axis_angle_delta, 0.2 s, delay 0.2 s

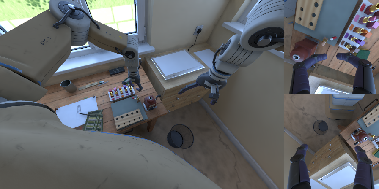R 390 -124 298, 0 0 -100, 0 100 0, 126, tips 0 -74 146, 0 74 147. L 430 218 144, 0 0 -100, 33 94 0, 22, tips 0 20 130, 0 -19 130. Base. Camera 83 27 682, 50 20 -84, 37 -93 0

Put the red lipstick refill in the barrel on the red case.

right position: 0.0 0.0 0.0; rotation: 0.29 -0.96 0.01 0.1
left position: -0.4 0.5 -0.5; rotation: 0.02 0.01 -1.00 18.2; gripper: 2.2; thumb: 0.0 0.0 -0.1; index: 0.0 -0.1 0.0
base: 0.0 0.0 0.0
